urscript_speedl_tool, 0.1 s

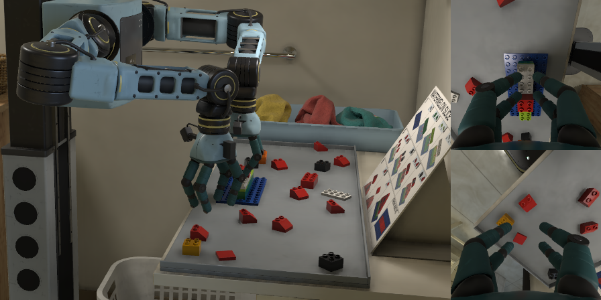R -11 459 1348, 0 100 0, 74 -1 67, 42, tips 18 -30 131, 19 29 131, -19 30 131, -19 -29 131. L 48 480 1636, 0 100 0, -99 0 15, 15, tips 19 18 132, 19 -14 131, -19 -14 132, -19 20 133. Base. Camera 559, 1 26 97, 100 -3 0

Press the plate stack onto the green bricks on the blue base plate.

speedl(in_tool([0.000, 0.000, 0.000, 0.00, 0.00, 0.00]), a=5) # right
rq_move(158) # right
set_thumb([0.000, 0.000, 0.000]) # right
set_index([0.000, 0.000, 0.000]) # right
set_middle([0.000, 0.000, 0.000]) # right
set_ring([0.000, 0.000, 0.000]) # right
speedl(in_tool([-0.051, -0.004, -0.040, 0.00, 0.00, 0.00]), a=5) # left
rq_move(228) # left
set_thumb([0.000, 0.000, 0.000]) # left
set_index([0.000, 0.000, 0.000]) # left
set_middle([0.000, 0.000, 0.000]) # left
set_ring([0.000, -0.007, -0.009]) # left
set_base([0.000, 0.000, 0.00])
